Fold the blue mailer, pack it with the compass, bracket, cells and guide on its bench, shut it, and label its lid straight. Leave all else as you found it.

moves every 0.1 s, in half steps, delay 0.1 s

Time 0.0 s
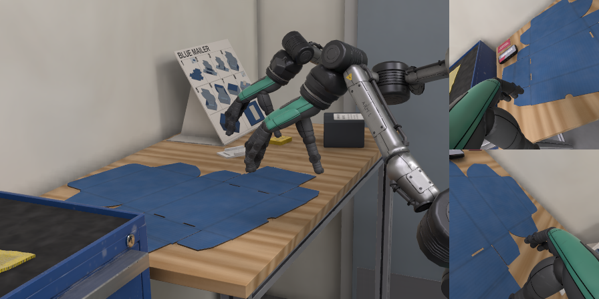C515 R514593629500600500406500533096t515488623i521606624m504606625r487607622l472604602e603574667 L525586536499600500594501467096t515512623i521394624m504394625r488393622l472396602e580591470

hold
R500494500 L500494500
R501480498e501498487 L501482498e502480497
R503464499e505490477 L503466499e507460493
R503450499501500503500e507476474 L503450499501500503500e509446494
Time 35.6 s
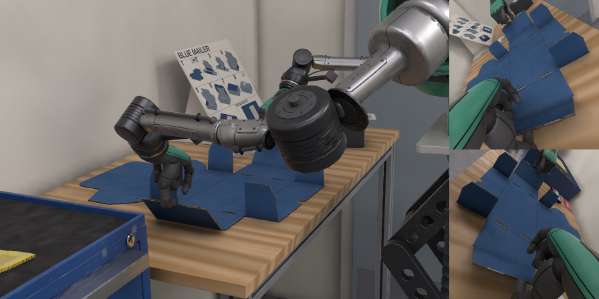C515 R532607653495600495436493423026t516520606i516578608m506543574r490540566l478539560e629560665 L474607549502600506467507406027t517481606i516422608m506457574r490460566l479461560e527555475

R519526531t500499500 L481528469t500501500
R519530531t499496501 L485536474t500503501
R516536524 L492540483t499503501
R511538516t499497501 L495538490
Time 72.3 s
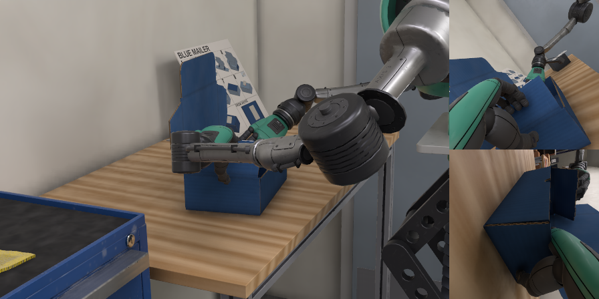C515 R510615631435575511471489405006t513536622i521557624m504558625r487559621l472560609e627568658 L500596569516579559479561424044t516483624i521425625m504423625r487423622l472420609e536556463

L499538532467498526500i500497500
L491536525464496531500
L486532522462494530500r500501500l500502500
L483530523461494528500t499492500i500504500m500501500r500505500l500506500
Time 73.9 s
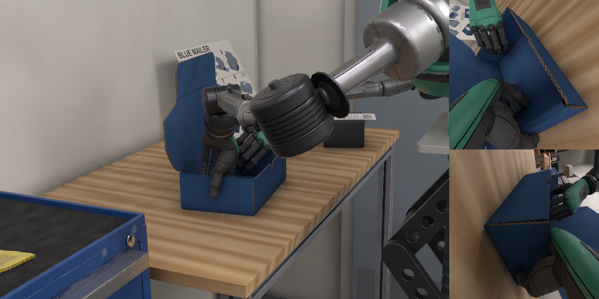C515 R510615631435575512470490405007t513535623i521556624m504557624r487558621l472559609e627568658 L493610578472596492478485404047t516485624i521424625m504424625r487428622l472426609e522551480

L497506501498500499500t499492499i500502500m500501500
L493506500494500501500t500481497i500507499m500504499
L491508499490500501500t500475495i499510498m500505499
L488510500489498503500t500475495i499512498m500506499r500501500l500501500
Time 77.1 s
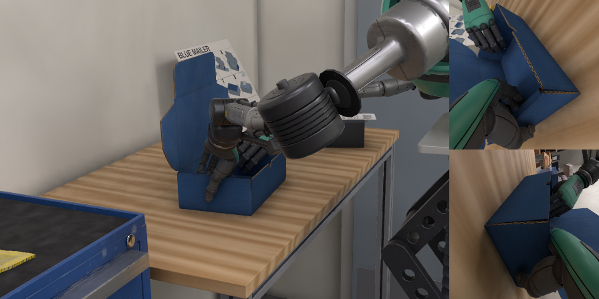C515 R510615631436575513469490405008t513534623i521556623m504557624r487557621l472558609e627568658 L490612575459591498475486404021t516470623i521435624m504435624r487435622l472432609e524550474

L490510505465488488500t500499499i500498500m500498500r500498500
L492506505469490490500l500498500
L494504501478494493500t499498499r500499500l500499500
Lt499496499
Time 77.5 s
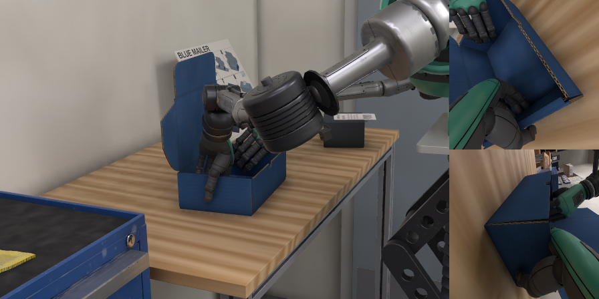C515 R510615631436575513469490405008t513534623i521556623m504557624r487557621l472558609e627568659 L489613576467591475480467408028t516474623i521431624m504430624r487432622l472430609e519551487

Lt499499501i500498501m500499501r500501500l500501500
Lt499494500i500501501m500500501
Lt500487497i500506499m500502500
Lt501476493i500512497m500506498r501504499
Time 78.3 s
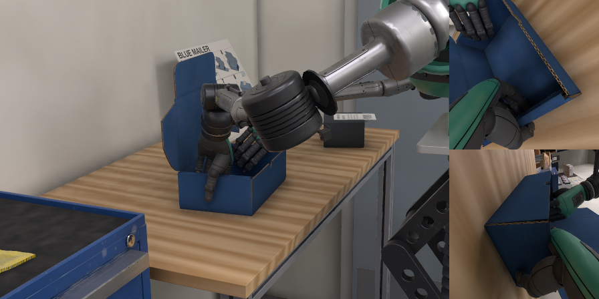C515 R510615631436575512470490405008t513534623i521556623m504557624r487557621l472558609e627568659 L489613575467591474480466408018t516467622i520435624m504434623r488435621l472431609e519551487

L498504503506500502500t502476491i500512497m500506499l500503500
L498504503511502502500t502475491i500511497m500506499r500504499l500503500
L500506504512504503500t502475490i500511496l500503500
L500506504514504504500t503474489i500511496m500506498r500503499l500503500
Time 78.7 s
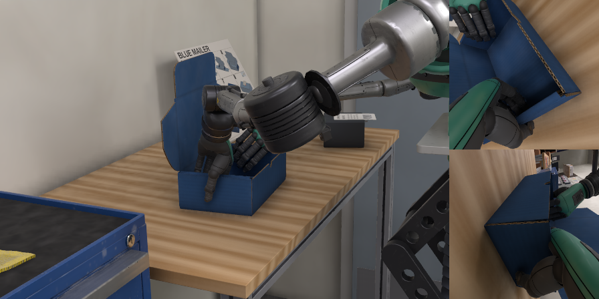C515 R510615631436575512470490405008t513534623i521556623m504557624r487557621l472558609e627568659 L489613574465591478481471406012t516465622i521440624m504438624r488438621l472435609e520551484

L500506504516504505500i500511496r500503499l500503500
L501506503517504503500
L501506503518506505500i499509497
L501508503518506505500t503475489
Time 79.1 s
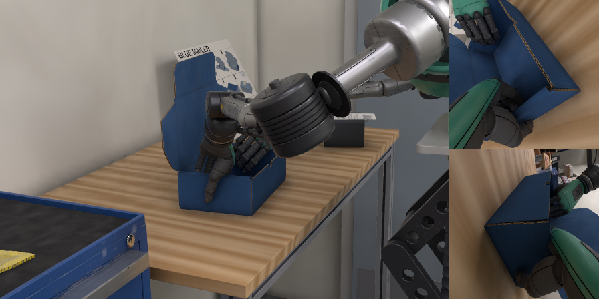C515 R510615631436575512470490405008t513534623i521556623m504557624r487557621l472558609e627568659 L489613574460591491478481404007t516463622i521442623m504441623r487440620l472438609e523550477

L501508506520506506500i499509497r500502500
L501508506520508506500t503476490m500504499
L502508504520508506500r501503499
L500508504515506502500
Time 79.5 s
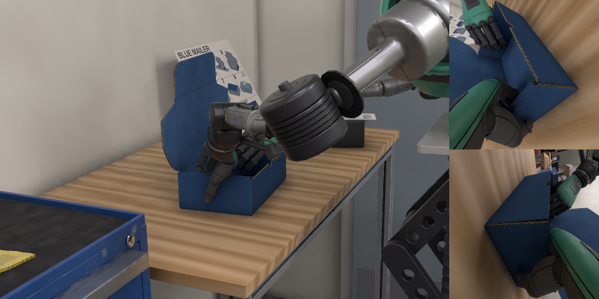C515 R510615631436575512470490405008t513534623i521556623m504557624r487557621l472558609e627568659 L489613574456590504475492404006t515463622i520443623m504441623r487441621l472438609e525550473

L500508507t504476489m500502499
Lr500502500
hold
L499508509502502501500t505478491i500506497
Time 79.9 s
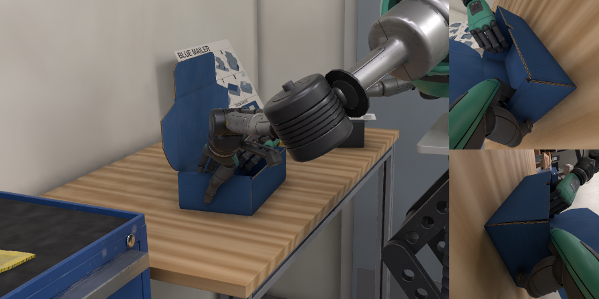C515 R510615631436575512470490405008t513534623i521556623m504557624r487557621l472558609e627568659 L489613573455589509473496404005t515462622i520443623m504441623r488441621l472438609e527550470

L501510506512506510500t504482493i500504498m500501499
L502512504523512519500t504485495i500503499
L503512502530514524500t504487496i500502500m501500500
L503514502530514524500t504489496i500501500
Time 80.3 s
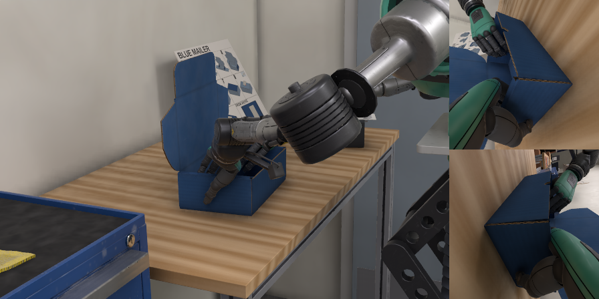C515 R510615631436575512470490405008t513534623i521556623m504557624r487557621l472558609e627568659 L489613574447582521468503405006t515463622i520443623m504441623r488441621l472438609e529549467

L502518504519510514500t504489497m500499501
L502522508508504505500t504490497i501500500
L501528510t501489497m500499501r500501500
L502534508
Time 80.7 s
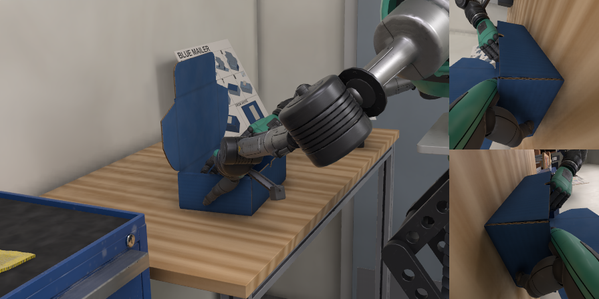C515 R510615631436575512470490405008t513534623i521556623m504557624r487557621l472558609e627568658 L489614574441574533463511408009t515465623i521443623m504440624r488442621l472438609e531549463

L500534507t502488496m500499500
hold
Lt503488497
Lr500499500
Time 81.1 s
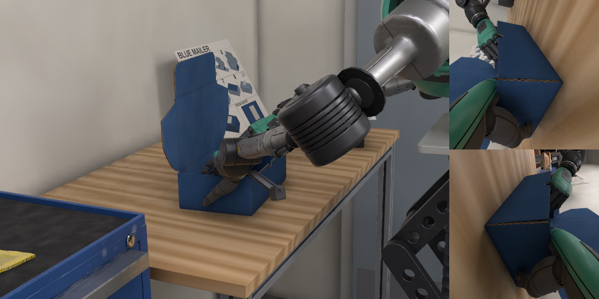C515 R510615631436575512470490405008t513534623i521556623m504557624r487557621l472558609e627568658 L489614574442575532463511408011t512467623i521443623m504439624r488442621l472438609e531549464

Li499499500
hold
Lr500501500
R495504504500500500500 L495504504500500500500r500501500
hold
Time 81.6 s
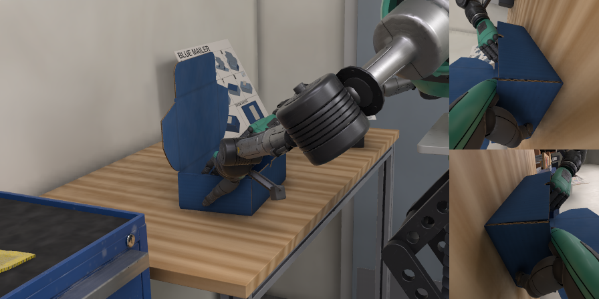C515 R510615631436575512470490405008t513534623i521556623m504557624r487557621l472558609e627568658 L490615574443575533463512408012t512467624i520442623m504439624r488442621l472438609e530549464

hold
Ri500498499 Lt504488496i500502500m500501500r500501500l500502500
Rt503510497
R500504496t502507499i500499500 L501504503t503489497i501500500r500500499l500501500
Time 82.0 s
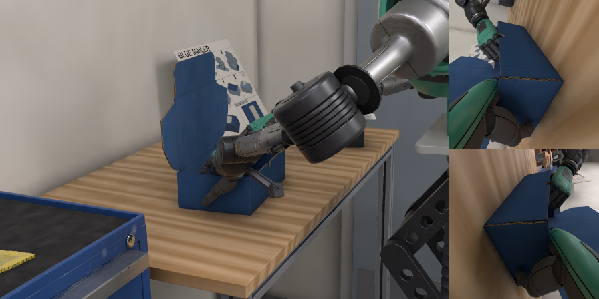C515 R509615633437576513469490406007t513535623i521556623m504557624r487558621l473558609e627568659 L489614575443576532463511408010t513466623i520443623m504440624r488442621l472439609e530549464

R500500496t500502500i500500501 L502500501t502500500i501492502m500492502r500492501l499492501
R500494496500498504500t500500499i500501500m500501500r500501500l500501500 L501494498502502504500t501516501i500480502m500485501r500485501l499486501
R500490496500498507500t500499499i500502500m500502500r500502500l500502500 L501490498501502506500t501524501i500475502m500481501r500481501l499481501
R501488498500498507500t500499499i500503500m500503500r500503500l500503500 L499488494t500522500i500482500m500485500r500481499l501483499
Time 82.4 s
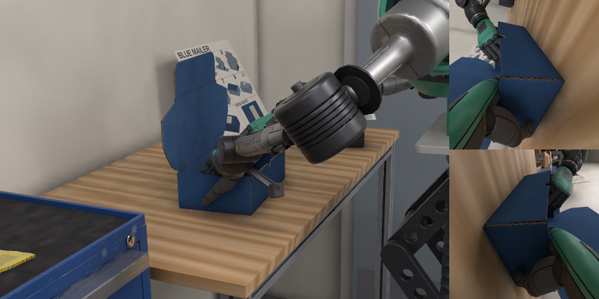C515 R509614632436576513469490405009t513533623i521557624m504557624r487558621l473558609e627568659 L489614575443575533462511408022t515470624i521434625m504432625r488434622l471432610e531548463

R503486499t500498500i500503500m500503500r500503500l500503500 L499488494501500503500t500512500m500490500r500489499l501488499
R506484499500500504500t500493501i500508501m500509501r500510500l500508500 L502482494502500504500r500494499
R513472499t501487501i500515501m500514500r500510501l499515500 L510470492501500503500i500499500
R521458497t502482501i500519501m500514500r500513501l499516501 L516456489
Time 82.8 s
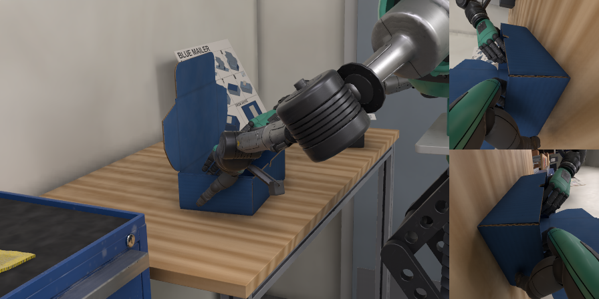C515 R510611632433573512470489405017t513530623i521562624m504563625r487563621l473564609e629567659 L489610574441573533462511408060t515491625i521416625m504416625r488417621l472414610e531547462

R523450493t501484501i500517501m500515501r500516501l500518500 L522452488
R523450493t501489501m500511501 L522452488
R524452496r500508500l501506499 L519452488
R521460497 L516458489
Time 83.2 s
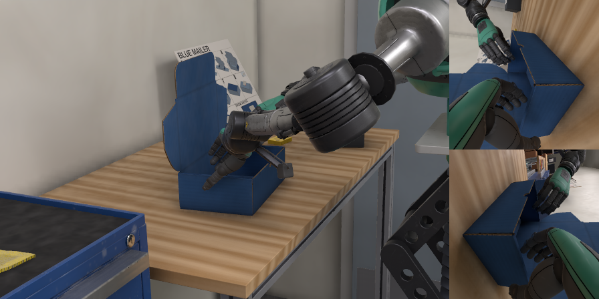C515 R515600631432573512470489405058t515510625i521583626m504583626r487583622l472586610e635562664 L494599571440573533462510408060t515491625i521416625m504416625r488416621l472414610e534541456

R511476497 L510476495
L503492499
hold
hold
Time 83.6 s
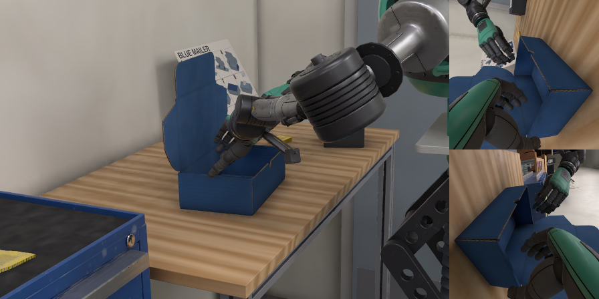C515 R517596630432573512470489405060t515509625i521584626m504584626r487584622l473587609e636560665 L496595570440573533462510408060t515491625i521416625m504416625r488416621l472414610e534539455

hold
hold
L504500498
hold
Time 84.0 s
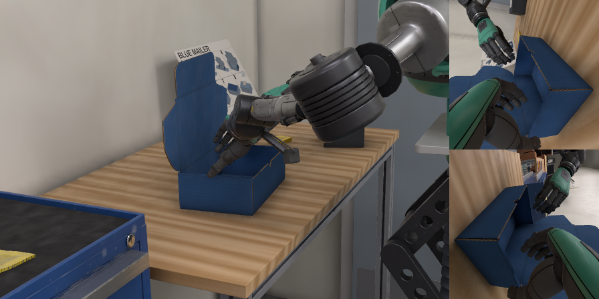C515 R517596630432573512470489405060t515509625i521584626m504584626r487584622l473587609e636560665 L496595570440573533462510408060t515491625i521416625m504416625r488416621l472414610e535539454

hold
R500498504498504499500t500499500i500502500m500502500r500502500l500501500 L499490497500498500500i500499500m500499500r500499500l501499500
R498490522489524498500t500494500i500507500m500507500r500507500l500503500 L489450491502486494500t500506500i500494500m500493500r500493500l501497499
R496482540482544495500 L477408483504474486500t500512500i500488500m500488500r500488500l500491497
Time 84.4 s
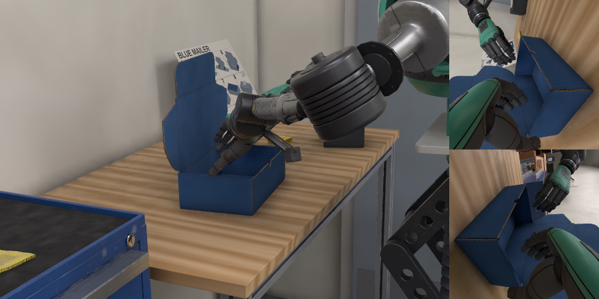C515 R517595632434574515464486408064t515507625i521586626m504586626r487587622l473589609e637560665 L495591569440574531466511407064t515492625i521414625m504414625r488413621l473412609e535537453

R500482549475554494500l500503499 L467390477505466482500t500515500i500486500m500486500r500486500l500488495
R504488554475558494500 L455392470504460479500i500491500r500491500
R506494558475558494500 L440408464506454475500i500496500l500495498
R506496558474558496500 L425428462507448474500l500499500
